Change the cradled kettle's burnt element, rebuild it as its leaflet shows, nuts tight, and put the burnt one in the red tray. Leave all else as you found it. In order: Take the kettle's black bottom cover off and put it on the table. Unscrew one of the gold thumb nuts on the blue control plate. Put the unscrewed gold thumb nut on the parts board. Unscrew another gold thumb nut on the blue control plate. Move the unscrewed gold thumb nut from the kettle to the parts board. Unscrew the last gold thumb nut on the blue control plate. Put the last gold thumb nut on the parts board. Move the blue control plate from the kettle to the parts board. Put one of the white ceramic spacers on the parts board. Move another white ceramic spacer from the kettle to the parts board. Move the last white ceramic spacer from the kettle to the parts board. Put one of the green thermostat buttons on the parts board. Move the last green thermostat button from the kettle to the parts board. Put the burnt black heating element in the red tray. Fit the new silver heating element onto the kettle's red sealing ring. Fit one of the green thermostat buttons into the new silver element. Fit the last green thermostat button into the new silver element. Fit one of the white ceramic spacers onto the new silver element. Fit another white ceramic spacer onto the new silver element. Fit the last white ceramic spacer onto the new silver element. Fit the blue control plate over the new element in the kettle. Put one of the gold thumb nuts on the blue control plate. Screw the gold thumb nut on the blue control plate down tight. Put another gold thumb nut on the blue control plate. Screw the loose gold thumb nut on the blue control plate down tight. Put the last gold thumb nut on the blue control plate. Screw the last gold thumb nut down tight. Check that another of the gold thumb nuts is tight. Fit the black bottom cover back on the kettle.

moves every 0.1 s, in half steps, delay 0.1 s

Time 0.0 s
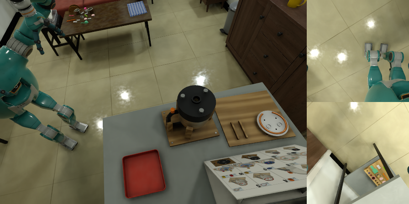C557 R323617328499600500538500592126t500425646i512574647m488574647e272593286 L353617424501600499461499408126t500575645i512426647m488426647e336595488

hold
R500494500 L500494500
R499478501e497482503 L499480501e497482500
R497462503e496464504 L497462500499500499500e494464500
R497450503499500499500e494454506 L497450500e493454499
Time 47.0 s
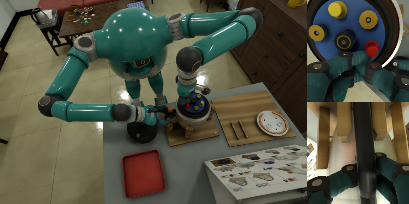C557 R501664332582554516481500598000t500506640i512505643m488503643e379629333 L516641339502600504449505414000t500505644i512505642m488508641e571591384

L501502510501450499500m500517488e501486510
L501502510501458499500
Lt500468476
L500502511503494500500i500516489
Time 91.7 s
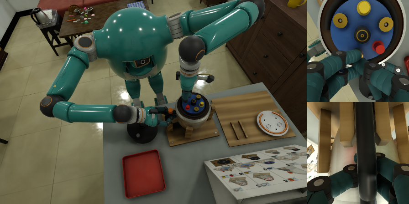C557 R501665331582554516481500598000t500508640i512503643m488501643e380630333 L516635340500600500454500411000t500503644i512496645m488498646e572584390

L497500500501618501500
L497500500501620501500
L500500500501620501500e504516493
L500500500500618500500
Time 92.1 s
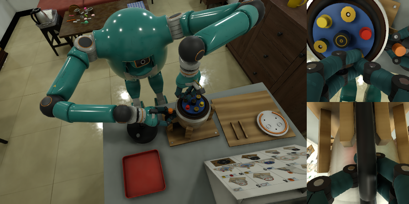C557 R501665331582554516481500598000t500508640i512503643m488501643e380630333 L516635340500600500402500480000t500503644i512496645m488498646e573587388

L500500500499618501500
L497500500501618501500e503514494
L499500499501618501500
L497500500500618500500
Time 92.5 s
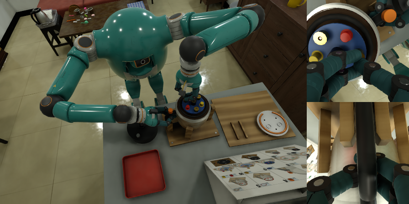C557 R501665331582554516481500598000t500508640i512503643m488501643e380630333 L516635340500600500422500563000t500503644i512496645m488498646e573590387

L500500500500618500500e501514493
L500500500500620500500
L497500500501620501500
L497502500501620501500e501516493
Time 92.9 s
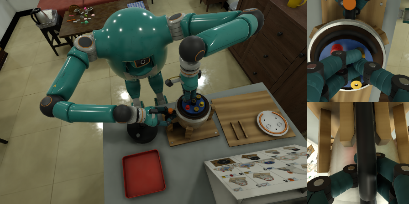C557 R501665331582554516481500598000t500508640i512503643m488501643e380630333 L516635340500600500501500600000t500503644i512496645m488498646e573594385

L499506499501618501500
L500512500500612500500
L500516500500572500500
L497516500500522500500
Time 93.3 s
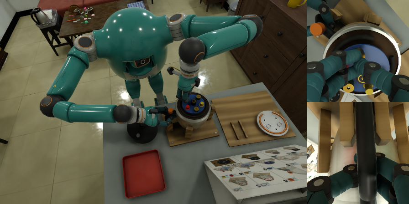C557 R501665331582554516481500598000t500508640i512503643m488501643e380630333 L516637340500600500569500572000t500503644i512496645m488498646e574597384

L497514500500462500500
L499514501500410500500
L499516501501384499500
L499516501501378499500
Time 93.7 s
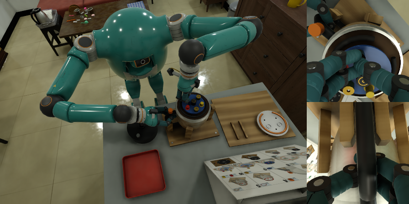C557 R501665331582554516481500598000t500508640i512503643m488501643e380630333 L516638340500600499544501590000t500503644i512496645m488499645e574598384

L497516500501380499500e501488507
L497516500500378500500e501484510
L497516500500378500500e501490507
Rm500479488 L496516499500380500500e500490506
